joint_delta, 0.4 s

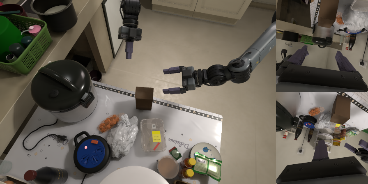R joints 12 5 -33 88 -28 -38 -10, 520 86 330, 49 61 -62, -87 37 -33, 0. L joints -20 23 7 91 -42 8 8, 435 264 279, 73 -59 -34, 62 78 0, 94. Torso joints 671. Base. Camera 751 531 917, -25 -40 -88, -84 55 -1

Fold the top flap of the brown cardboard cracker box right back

R500500502508494493505501 L497501504511498495506500 T457 B500500500
